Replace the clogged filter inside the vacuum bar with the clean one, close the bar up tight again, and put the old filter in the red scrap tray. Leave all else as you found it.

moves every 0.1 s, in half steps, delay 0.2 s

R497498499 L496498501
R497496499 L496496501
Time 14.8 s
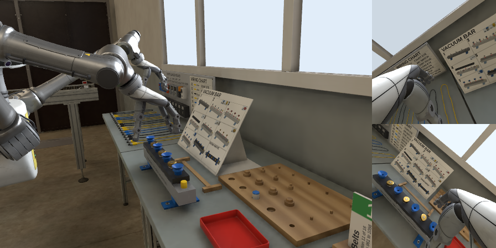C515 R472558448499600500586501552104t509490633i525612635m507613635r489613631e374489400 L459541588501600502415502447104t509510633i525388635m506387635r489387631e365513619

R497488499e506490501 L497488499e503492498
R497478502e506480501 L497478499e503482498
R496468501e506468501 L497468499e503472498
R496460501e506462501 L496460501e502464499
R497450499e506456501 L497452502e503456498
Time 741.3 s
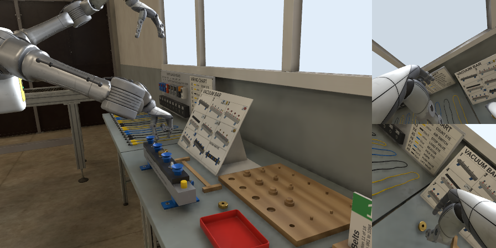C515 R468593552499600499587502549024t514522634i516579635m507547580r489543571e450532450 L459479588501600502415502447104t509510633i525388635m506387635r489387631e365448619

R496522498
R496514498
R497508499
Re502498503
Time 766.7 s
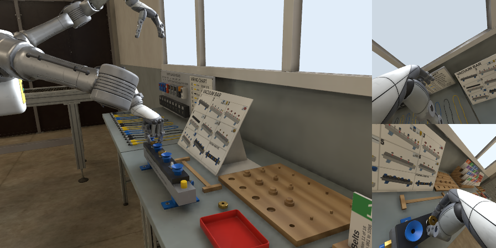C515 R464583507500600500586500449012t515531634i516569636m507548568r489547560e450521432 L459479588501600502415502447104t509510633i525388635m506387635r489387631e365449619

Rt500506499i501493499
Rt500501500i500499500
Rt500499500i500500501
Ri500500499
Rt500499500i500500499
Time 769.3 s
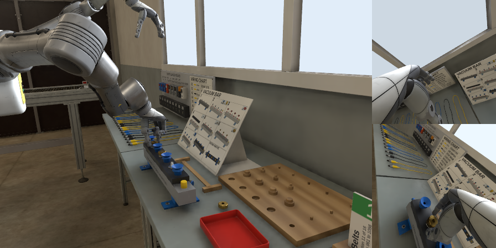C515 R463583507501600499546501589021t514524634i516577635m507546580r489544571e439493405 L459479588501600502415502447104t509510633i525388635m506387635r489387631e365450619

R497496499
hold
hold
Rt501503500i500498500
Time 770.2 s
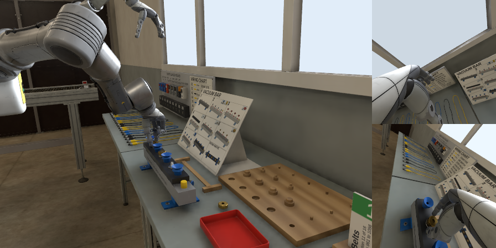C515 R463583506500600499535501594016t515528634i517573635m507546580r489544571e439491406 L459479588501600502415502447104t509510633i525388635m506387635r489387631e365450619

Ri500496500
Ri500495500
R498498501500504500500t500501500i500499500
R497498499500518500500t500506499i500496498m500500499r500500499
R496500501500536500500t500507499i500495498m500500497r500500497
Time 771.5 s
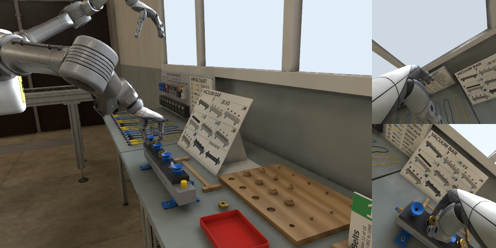C515 R464583507499600500598501520012t515530634i517569635m507547573r489544564e444509414 L459479588501600502415502447104t509510633i525388635m506387635r489387631e365449619

R494496502497580499500t500508498m500500497
R494496502497570499500t500508498i502490497m500501497r500501498
R496498501496554501500t500508498e515524557
R496498501496536501500t500508498m500501499r500502499e514502541
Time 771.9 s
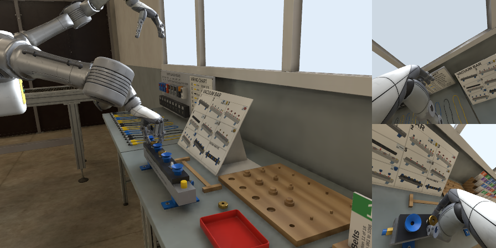C515 R464583507499600501593501464011t515531633i516569635m507547569r489545561e449519427 L460479588501600502415502447104t509510633i525388635m506387635r489387631e365450619

R496498501497518499500t499508498i501489497m500501499
Rt499508498
Rt499508498
Rt499508498
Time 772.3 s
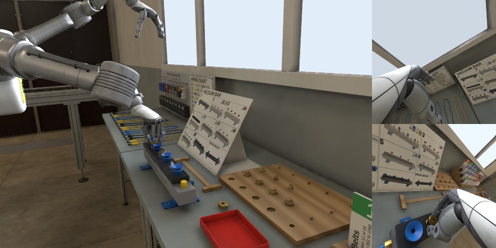C515 R464583507500600500586500449012t515531633i517569635m507549568r489547560e451519432 L459479588501600502415502447104t509510633i525388635m506387635r489387631e365450619

Rt500505499i501493499
Rt500501500i500499500
Rt500499500i500501500
hold
Rt500499500i500500499
Rt500499500i500501500
Rt499497500i500503500
hold
Ri500503500m500499502r500499502
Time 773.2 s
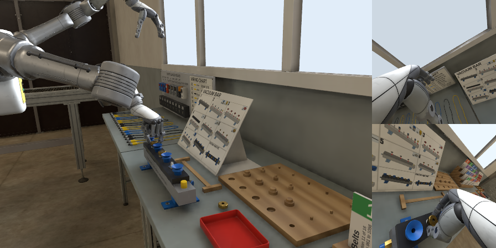C515 R464583507499600500586501449017t515528634i517573635m507549567r489547560e451519432 L459479588501600502415502447104t509510633i525388635m506387635r489387631e365450619

Rt500498500m500499506r500498505
R497498502500494500500i500502500m500499506r500499506
R497498502500482500500m500500507r500499506
R497496499500466500500m500500506r500499505
R499496498500448500500m500500506r500498504
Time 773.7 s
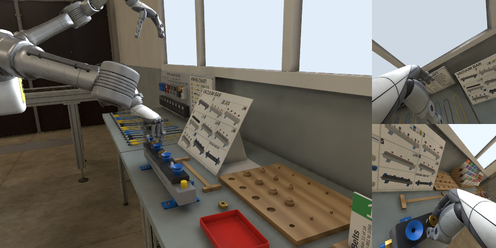C515 R464583507499600500588501452020t515526634i517576635m507547573r489545566e451519432 L459479588501600502415502447104t509510633i525388635m506387635r489387631e365450619

R497498499500432500500m500500502r500499503e486460444
R497498499502420499500m500500502
R497498499502412499500
R496498498503406501500
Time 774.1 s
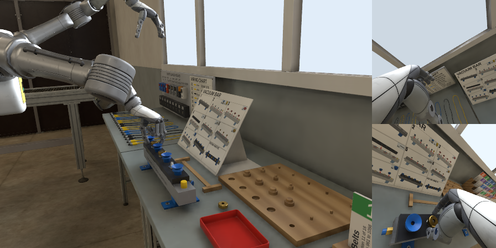C515 R464583507499600499599501489020t514525634i517577635m507547579r489544571e448512421 L459479588501600502415502447104t509510633i525388635m506387635r489387631e365450619

R496498498503402501500
R496496498503404501500e471438447
R496496498503410501500
R499496498503420501500
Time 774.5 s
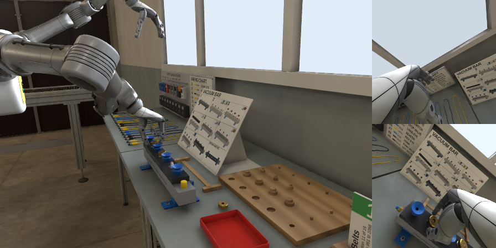C515 R463583507500600498585501553020t514525634i517577635m507547580r489544571e441501408 L459479588501600502415502447104t509510633i525388635m506387635r489387631e365450619

R500496500503432501500
R497498499501448502500
R496498501501464502500
R498498501501482502500
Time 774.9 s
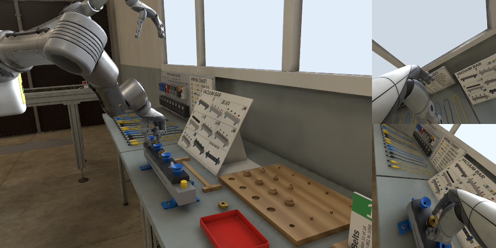C515 R463583507501600499546501589020t514525634i517577635m507547580r489544571e439492405 L459479588501600502415502447104t509510633i525388635m506387635r489387631e365450619

hold
hold
hold
Rt500501500i499498500
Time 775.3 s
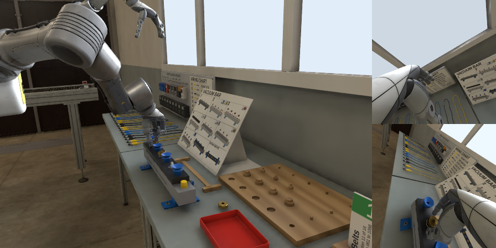C515 R463583507500600499535501594020t514525634i517577635m507547580r489544571e440491406 L459479588501600502415502447104t509510633i525388635m506387635r489387631e365450619

Rt501503500i500496500
Ri500496500
Rt500503501i500496500
Rt500502501i500496500
Rt500498500i500496500
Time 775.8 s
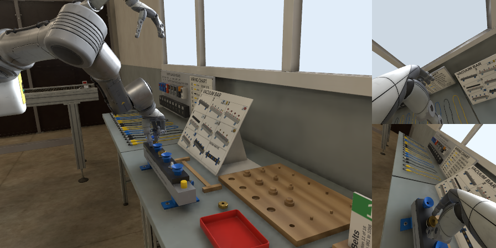C515 R463583507500600499535501594016t515528634i517573635m507547580r489544571e440491406 L459479588501600502415502447104t509510633i525388635m506387635r489387631e365450619

Ri500495500
Ri500498500
Rt500506499i500497499
Rt501511499i501493498m500500497r500500497
Rt501514498i501490497
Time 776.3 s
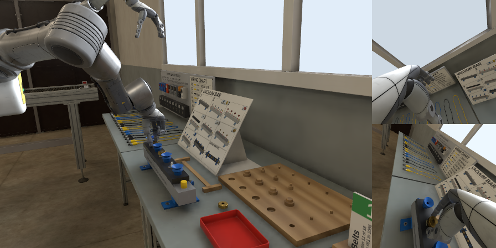C515 R463583507500600499535501594015t515527634i516569636m507547580r489544571e440491406 L459479588501600502415502447104t509510633i525388635m506387635r489387631e365450619

Rt501512498m500500496r500500497
R496498501500504500500t501512497i502489497m500500497r500500497
R496498501500518500500t501511497m500500497r500500497
R498498501500534500500t501511497m500500497r500500497
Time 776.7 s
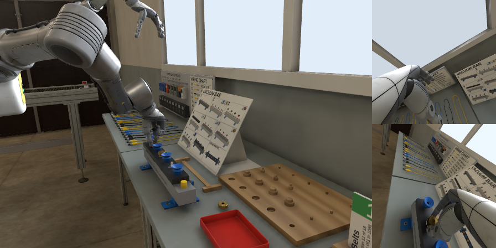C515 R463583507500600499536501593012t515530634i516569635m507547576r489544567e440491406 L459479588501600502415502447104t509510633i525388635m506387635r489387631e365450619

R498498501500552500500t500511498m500500497r500501497
R497498502499568498500t500511498m500500497r500501497e508540509 Le506504498
R497498502501582497500t501511498m500500497r500501497
R497498502501590497500t501511497i501489497m500500497
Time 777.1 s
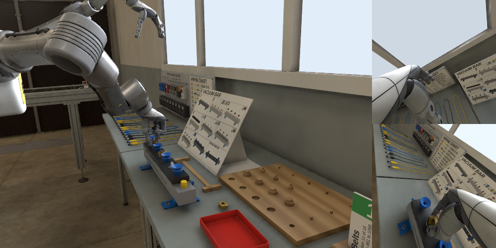C515 R463583507499600499565501576012t515531634i517569635m507548572r489545563e440497405 L459479588501600502415502447104t509510633i525388635m506387635r489387631e365450619

R497498502500594500500t501511497i501489497m500500497r500501498
R497498502499596498500t501511497m500501498e538558573
R497498502497594499500t500511497m500501498r499501499
R495496503497590499500t500511497
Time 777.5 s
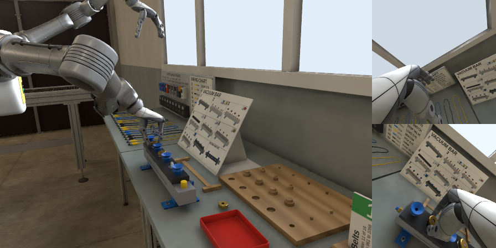C515 R464583507499600501598501521012t515530634i517569635m507548569r489546561e445508414 L459479588501600502415502447104t509510633i525388635m506387635r489387631e365450619

R494496502497580499500t500511497
R496498501496570498500t500510498e522538567
R496498501496554498500t500509498
R497498502497536499500t500510498
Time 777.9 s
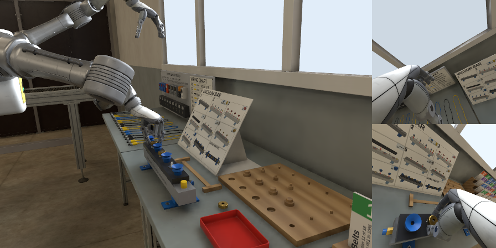C515 R464583507499600501593501464012t515531634i517570636m507549567r488546560e450517428 L460479588501600502415502447104t509510633i525388635m506387635r489387631e365450619

R497498502498518501500t500510498
Rt500509498
R496498501t500510497
Rt500510497
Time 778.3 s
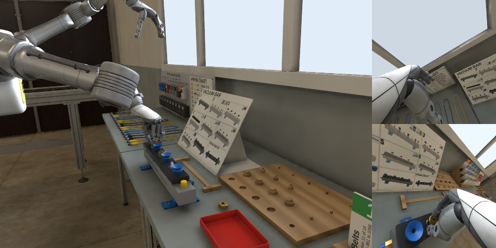C515 R464583507499600500586501449012t515531634i517570636m507549567r488546560e451520432 L459479588501600502415502447104t509510633i525388635m506387635r489387631e365450619

Rt500506498i501493498
Rt500501500i500499500
Rt500499500i500501500
hold
Rt500499500
Rt500498500i500501500
Rt499496500i500504500
Rt499495500i500506499m500499505r500498504
Ri500504499m500498508r501499506
Ri500501500m500498508r501499506
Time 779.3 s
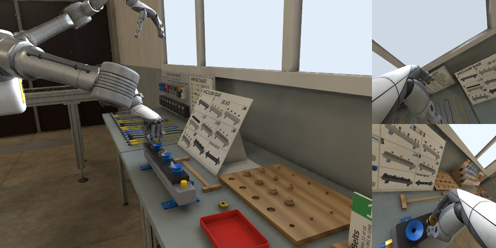C515 R464583507499600500586501449018t515527634i517574636m507549567r488546560e451520432 L459479588501600502415502447104t509510633i525388635m506387635r489387631e365450619

R498498501499496498500m499500507r500499506
R498498501499482498500m499501505r500499505
R497498499500464500500m500500502
R497496499500448500500m500500502r500500502
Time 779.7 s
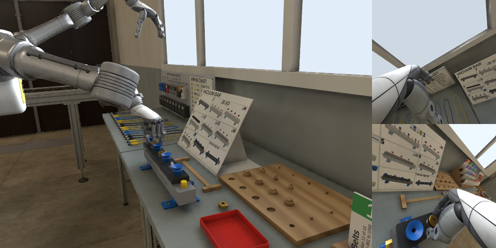C515 R464583507499600500587500451021t514525634i517577636m507547577r489544568e451519432 L459479588501600502415502447104t509510633i525388635m506387635r489387631e365450619

R497496499500434500500
R497496499502420499500e478450433
R496498498503410501500
R496498498503404501500
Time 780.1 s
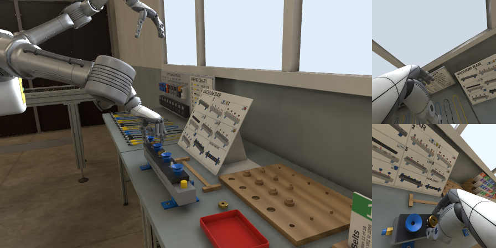C515 R464583507499600499599501489021t514525634i517577636m507547580r489544571e448513421 L459479588501600502415502447104t509510633i525388635m506387635r489387631e365450619

R496498498503404501500
R499496498503406501500
R499496498503410501500
R499496498503418501500e488448482 Le503506498
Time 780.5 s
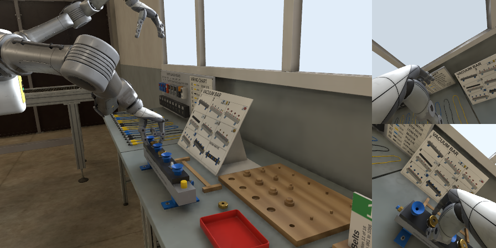C515 R463583507500600498585501553021t514525634i517577636m507547580r489544571e441501408 L459479588501600502415502447104t509510633i525388635m506387635r489387631e365450619

R497496499503432501500
R498496501501448502500
R497496502501464502500
R498496501501482502500
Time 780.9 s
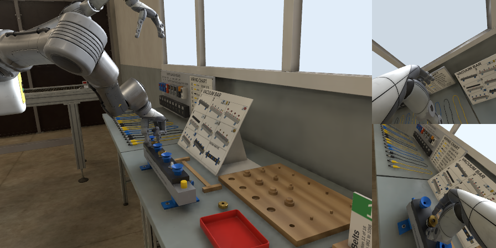C515 R463583507501600499546501589021t514525634i517577636m507547580r489544571e440492406 L459479588501600502415502447104t509510633i525388635m506387635r489387631e365450619

hold
hold
hold
Rt500503500i499497500
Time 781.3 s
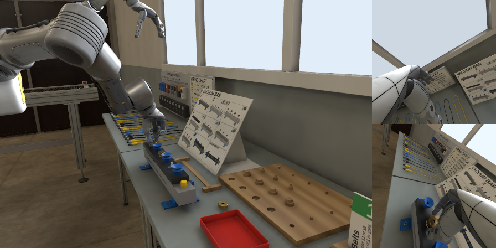C515 R463583507500600499535501594021t514525634i517577636m507547580r489544571e440490406 L459479588501600502415502447104t509510633i525388635m506387635r489387631e365450619

Rt501505500i500495500
Ri500494500
Rt501504500i500494500
Rt500499500i500494500
Ri500494500
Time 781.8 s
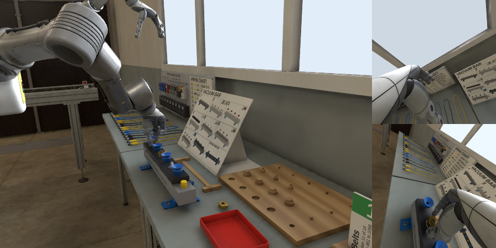C515 R463583507500600499535501594015t515528634i517572636m507547580r489544571e440490406 L459479588501600502415502447104t509510633i525388635m506387635r489387631e365450619

Rt500503499i500497499
Rt501508499i501493498m500500499r500500499
Rt501512498i502490497m500500496r500500497
Rt501511498
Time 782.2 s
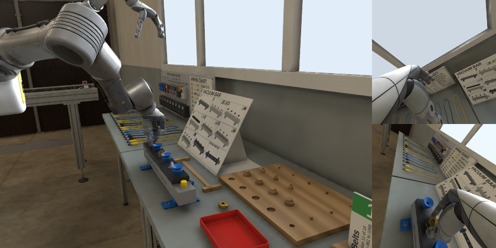C515 R463583507500600499535501594014t515528634i516569636m507547580r489544571e440490406 L459479588501600502415502447104t509510633i525388635m506387635r489387631e365450619

R497498499500504500500t501512498i502488497m500500496r500500497
R497498499500518500500t501511497m500500497r500500497
R496500501500536500500t501511497m500500497r500500497
R496500501501552497500t501512497i501488496m500500497r500501497
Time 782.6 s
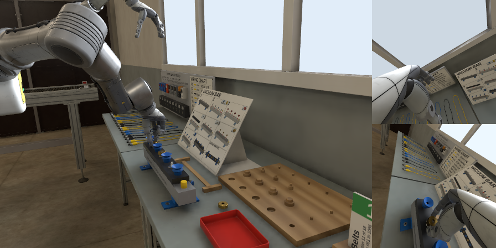C515 R463583507500600499540501592012t515529634i517568636m507547575r489544567e440491406 L459479588501600502415502447104t509510633i525388635m506387635r489387631e365450619

R496500501501568497500t501512497m500500497r500501497
R496500501500580500500t501512497m500500497r500501497e516548523
R496498501500588500500t501511497m500500497r500501497
R496498501499594498500
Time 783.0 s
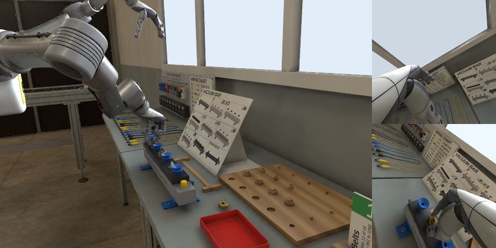C515 R463583507499600500576501565012t515530634i517569636m507547571r489545563e440500406 L459479588501600502415502447104t509510633i525388635m506387635r489387631e365450619

R494500502497596499500t501511497m500501498r500501498e537562572
R494500502497594499500t501510498m500501498r500501499
R494498502497590499500
R494500502497582499500e529548577
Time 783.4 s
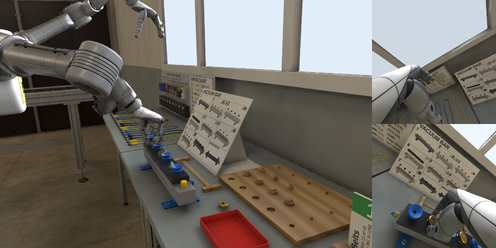C515 R464583507499600501600501505012t515531634i517569636m507548568r489546561e446511418 L459479588501600502415502447104t509510633i525388635m506387635r489387631e365450619

R496500501497568499500
R497498502496552501500
R497498502496536501500
R496500501497520499500t501510497m500501500
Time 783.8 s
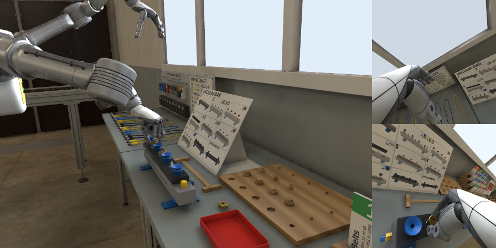C515 R464583507499600501590501457012t515531634i517569636m507548568r489546560e450519430 L459479588501600502415502447104t509510633i525388635m506387635r489387631e365450619

Rt501510497
Rt501510498
Rt501510498
Rt500506499i501492498
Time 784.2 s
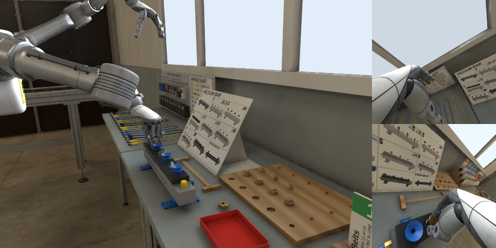C515 R464583507500600500586500449012t515530634i517569636m507549568r489546560e451521432 L459479588501600502415502447104t509510633i525388635m506387635r489387631e365450619

Rt500501500i500499500
Rt500499500i500501500
hold
Rt500499500i500500499
R497498502t500499500i500500499
Rt499496500i500503500
Rt499495500i500506500m500499505r500498504
Ri500506500m500499506r500499506
Rt500499500i500503500m500500506r500499506
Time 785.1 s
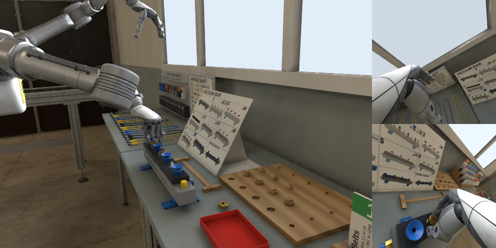C515 R464584507499600500586500449018t515527634i517574635m507549568r489546561e451521433 L459479588501600502415502447104t509510633i525388635m506387635r489387631e365450619

R497498499500494500500m500500506r500499506
R497498499500482500500i500499500m500499506r500499505
R497498499500466500500r500499504
R497498499500448500500
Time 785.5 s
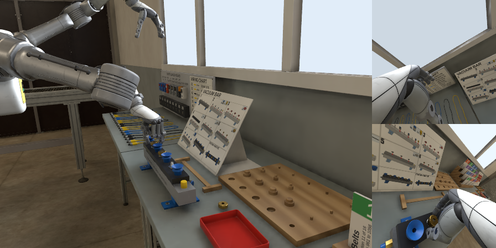C515 R464584507499600500587500452022t514525634i517578636m507548576r489544569e450520431 L459479588501600502415502447104t509510633i525388635m506387635r489387631e365450619

R497498499500432500500m500500501e486458444
R497498499502418499500
R498496501503410501500
R497496499503406501500
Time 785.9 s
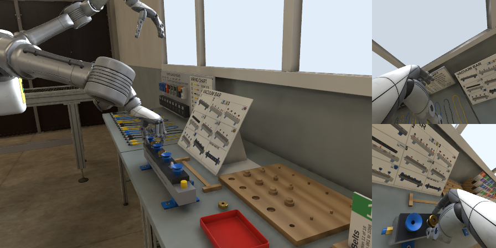C515 R464584507499600499599501489021t514525634i517577635m507547579r489544571e448513421 L459479588501600502415502447104t509510633i525388635m506387635r489387631e365450619

R497496499503404501500
R496498498503406501500e471438447
R499496498503410501500
R499494498503418501500
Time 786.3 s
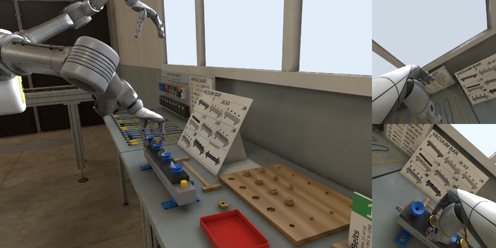C515 R463584507500600498585501553021t514525634i517577635m507547580r489544571e441502408 L459479588501600502415502447104t509510633i525388635m506387635r489387631e365450619

R500494500503430501500
R498496501503448501500
R497496502503464501500
R497496502501482502500
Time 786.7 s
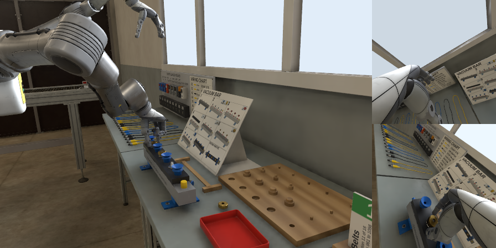C515 R463584507501600498545501589021t514525634i517577635m507547580r489544571e439493405 L459479588501600502415502447104t509510633i525388635m506387635r489387631e365450619

hold
hold
hold
Rt501502500i500497500
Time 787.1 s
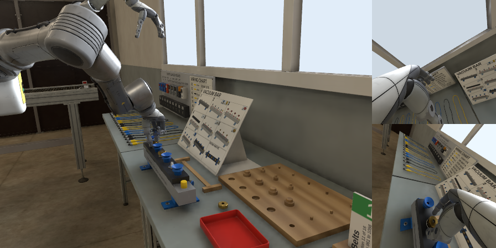C515 R463584507500600499535501594021t514525634i517577635m507547580r489544571e440491406 L459479588501600502415502447104t509510633i525388635m506387635r489387631e365450619

Rt501505500i500495500
hold
Rt500501500i499495500
Rt500499500i500495500
Ri500495500
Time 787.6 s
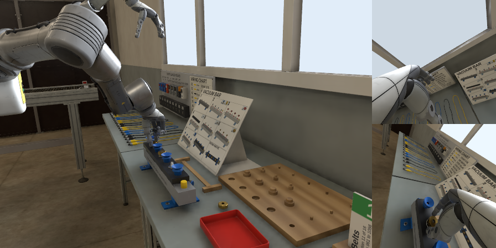C515 R463584507500600499535501594016t515528634i517573636m507547580r489544571e440491406 L459479588501600502415502447104t509510633i525388635m506387635r489387631e365450619

Rt500499500i501494500
R497498499i500497500
Rt500505499i500496498r500500499
Rt501508499i501494498m500500497r500500497
R497498499500506500500t501506499i501495498
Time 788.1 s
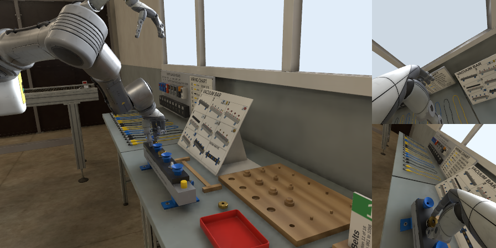C515 R463583507500600499535501594015t515527634i516568636m507547580r489544571e440491406 L459479588501600502415502447104t509510633i525388635m506387635r489387631e365450619

R497498499500518500500t500505499m500500496r500500497
R497498499500534500500t500505499i500494499m500500497r500500497
R497498499500552500500t500505499m500500497r500500497
R497498499499568498500t500505499i501493498m500500497r500501497e506542508
